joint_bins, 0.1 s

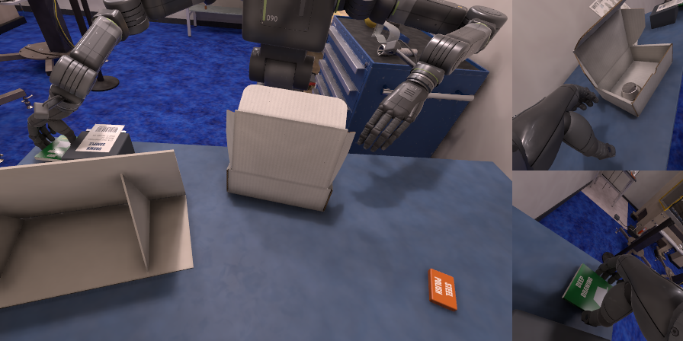R joints 74 42 -82 54 43 -83 99, 594 -487 31, 0 -2 -100, 16 -99 2, 69, tips 15 5 124, 21 89 126, 4 89 126, -13 87 122, -27 86 109. L joints 52 82 -55 118 85 -43 8, 432 291 143, 5 -19 -98, -88 46 -13, 83, tips 15 3 124, 21 -96 125, 4 -96 125, -13 -96 122, -28 -98 106. Torso joints 300. Base. Camera 1017 109 503, -72 -11 -69, -23 97 8

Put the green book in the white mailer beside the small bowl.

132 132 130 136 128 120 127 144 128 128 128 128 128 128 128 128 128 128 128 128 128 128 128 128 128 128 128 128 128 128 223 128 128 128 128 128 128 128 128 128 128 128 128 128 128 128 128 128 128 128
